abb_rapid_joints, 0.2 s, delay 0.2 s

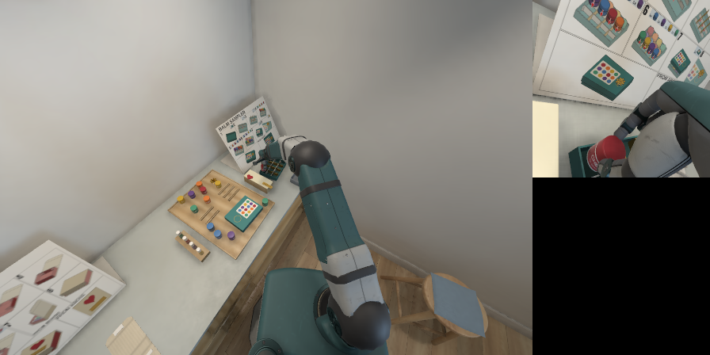R joints -25 58 75 9 0, 694 310 75, 1 0 -100, 91 43 1, 15, tips 15 27 124, 16 70 126, 6 44 65. Torso joints 689. Base. Head 9 51. Camera 15 185 815, 62 10 -78, 16 -99 0
MoveAbsJ [-24.8,58.2,75.4,9.0,-0.4], vmax, fine, tool0;
g_MoveTo 14.8;
Set_thumb [15.5,27.2,124.2];
Set_index [15.6,69.6,125.8];
Set_middle [6.2,44.5,65.3];
Set_torso [689.2];
Set_base [0.0,0.0,0.0];
Set_head [9.1,51.0];

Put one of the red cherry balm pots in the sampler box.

MoveAbsJ [-24.8,61.5,74.0,7.1,-0.4], vmax, fine, tool0;
g_MoveTo 0.5;
Set_thumb [15.4,33.8,123.3];
Set_index [16.2,62.6,124.5];
Set_middle [6.5,44.0,65.6];
